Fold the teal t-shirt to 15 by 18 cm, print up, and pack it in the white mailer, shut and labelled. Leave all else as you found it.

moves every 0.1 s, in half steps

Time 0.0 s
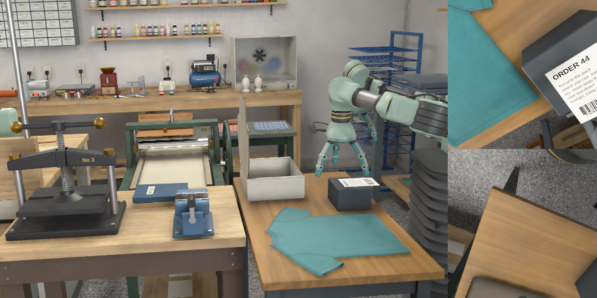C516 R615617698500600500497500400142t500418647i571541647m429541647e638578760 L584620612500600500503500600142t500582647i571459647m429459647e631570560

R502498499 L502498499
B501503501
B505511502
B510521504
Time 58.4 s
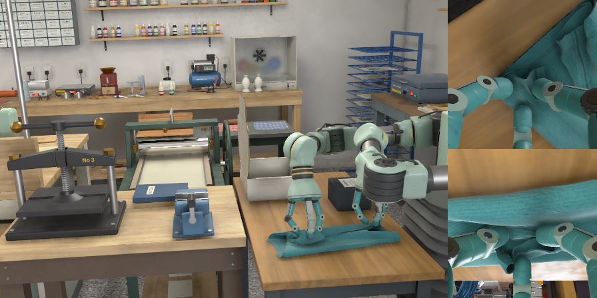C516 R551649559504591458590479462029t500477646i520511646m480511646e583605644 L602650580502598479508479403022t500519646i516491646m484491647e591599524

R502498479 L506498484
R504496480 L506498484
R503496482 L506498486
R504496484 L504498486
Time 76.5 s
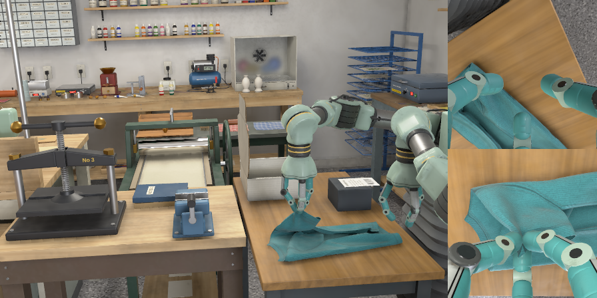C516 R545631562500600500590500457001t500492647i508504648m493504648e587577620 L607628535500600500508500400040t500528646i524486646m476486647e613591470

R510514472
R510518472
R510522472
R510524472
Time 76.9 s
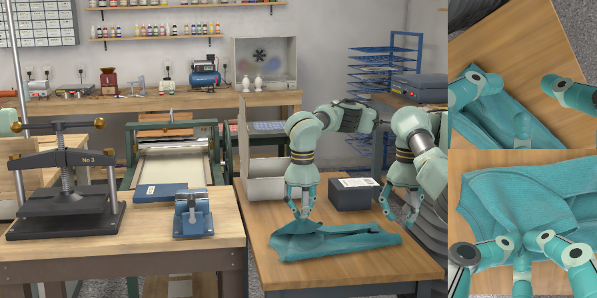C516 R547635556500600500591500458001t500492647i508504648m493504648e587579616 L607628535500600500508500400040t500528646i524486646m476486647e613591470

R509526474
R508526479
R507528481
R507530483
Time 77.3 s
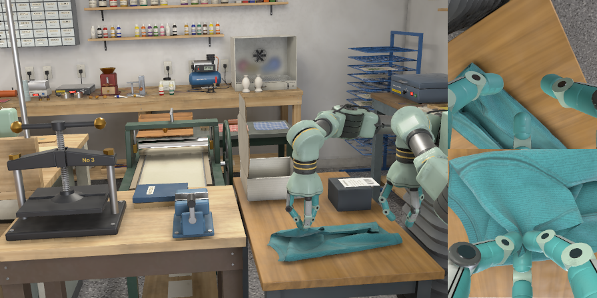C516 R548640552500600500591500457001t500492647i508504648m493504648e587583612 L607628535500600500508500400040t500528646i524486646m476486647e613591470

R508534485
R508538485
R507538488
R505534490
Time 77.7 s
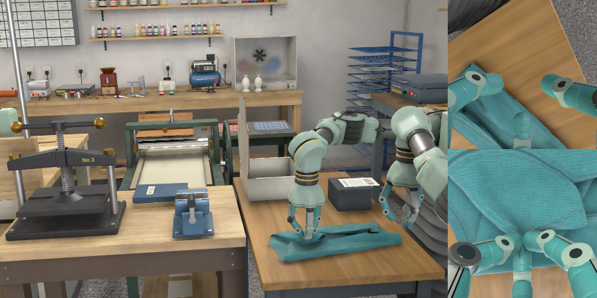C516 R548647549500600500590500457001t500492647i508504648m493504648e588587609 L607628535500600500508500400040t500528646i524486646m476486647e613591470

R505526494
R505518496
hold
hold
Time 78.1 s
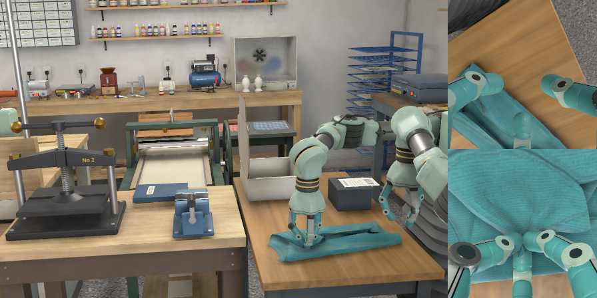C516 R549650548500600500590500457001t500492647i508504648m493504648e588590608 L607628535500600500508500400040t500528646i524486646m476486647e613591470

hold
R502498501i465480467 Lt500497500i497502500m503502500
Rt500521486i473485478m528484477 Lt500494498i491505497m509505496
R504498499t500504495i492496492m508495492 Lt500498500i498501500m502501500
R504496499t500491499i507504498m493504498 Lt500493498i491505496m510506496
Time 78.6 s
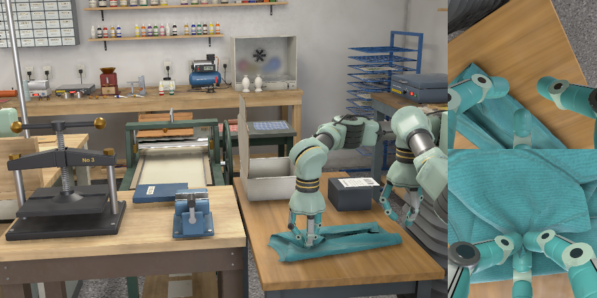C516 R549650548500600500590500457002t500491646i508505647m492504648e588590608 L607628535500600500508500400029t500523645i519489645m481489645e613591470

R503494497t500489500i509505499m491506499 Lt500502501i503499501m497498501
R504494499t500488501i510506501m490506500 Lm497498501
R504494499t500495501i505503501m494503501
R504494501t500496501i504503501m495502501 Lt500501501
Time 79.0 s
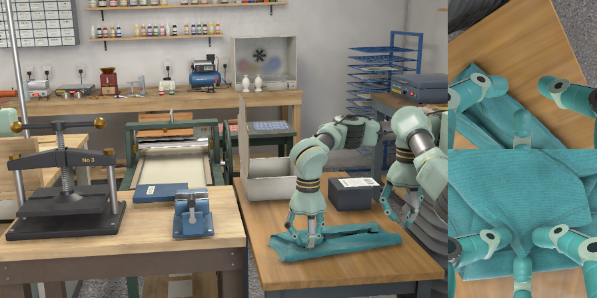C516 R549650547500600500591500457024t500479646i517510646m483510646e588590607 L607628535500600500508500400033t500525646i521488646m480488646e613591470

R504488501i503502500m497502500
R505482503t500498500
R506474505m499501500
R504468507
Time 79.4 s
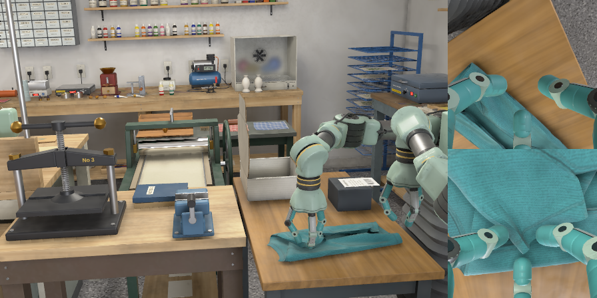C516 R549648547500600500591500457030t500477647i520512646m480512646e588588607 L607628535500600500508500400033t500525647i522488646m479488646e613591470

R504466507
R504466507500502500500t500498500i502501500m498501500
R510468512
R513468517502504499500
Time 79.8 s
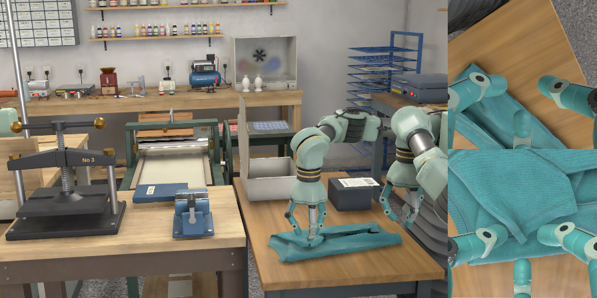C516 R549642548500600500590500457033t500476647i521512646m479512647e588585608 L607628535500600500508500400033t500525647i522488646m479488646e613591470

R523468527500508500500 L503498503
R531470533500510500500 L504500505
R539468545500514500500e488488564 L505502509
R545468551500518500500e487492569 L503504511500502500500
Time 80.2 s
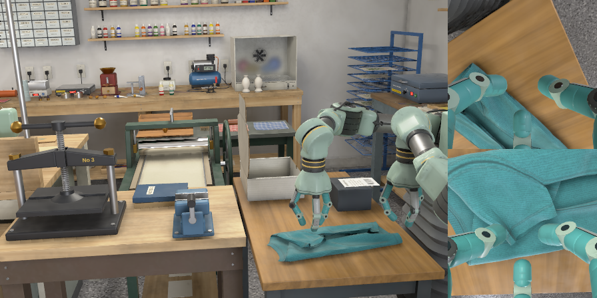C516 R554637553499600500588500452034t500475647i522513646m478513647e587581616 L608628536500600500508500400033t500525647i522488646m479488646e612592470

R551468560500522500500 L505504515
R555468565500524500500 L503506518500504500500
R561468569499524498500 L504508520
R563468571499526498500 L504508520500504500500
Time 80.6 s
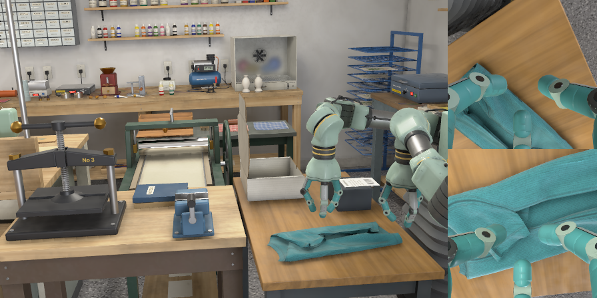C516 R562632563499600500580501441034t500475647i522513646m478513647e585579630 L608630538500600500506500400033t500525647i522488646m479488646e610593472

R566470574501526498500 L504508522500504500500
R566470574502528499500 L505510524500506500500
R566472574502528499500 L505512524
R564472573500528500500 L505512524500504500500
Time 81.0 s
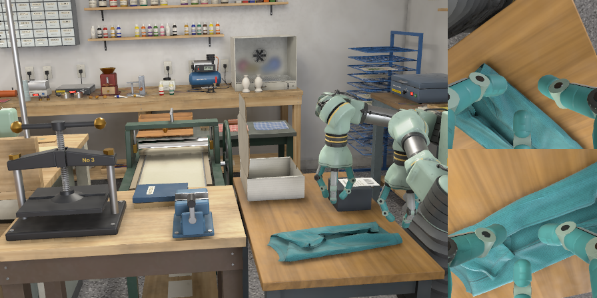C516 R573627576499600500570501428034t500475647i522513646m478513647e585577645 L608632542500600500503500400033t500525647i522488646m479488646e608594476

R563474571499526498500 L506510521500504500500
R560476567499524498500 L506508521
R554480561501522498500 L506508521500504500500
R550482556501520498500 L504508520500504500500
